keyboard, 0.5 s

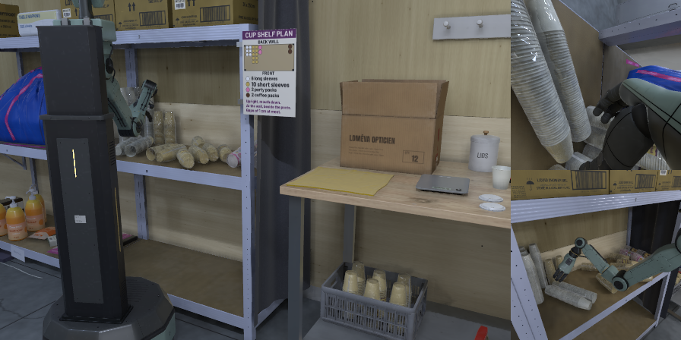R -675 340 2661, 12 76 64, -97 23 -9, 79, tips 13 4 147, 27 104 150, 5 100 150, -16 98 145. Base. Camera 1326, 0 23 97, 100 1 0

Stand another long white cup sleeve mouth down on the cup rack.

> a103 f22 s44 k18 e14 l14
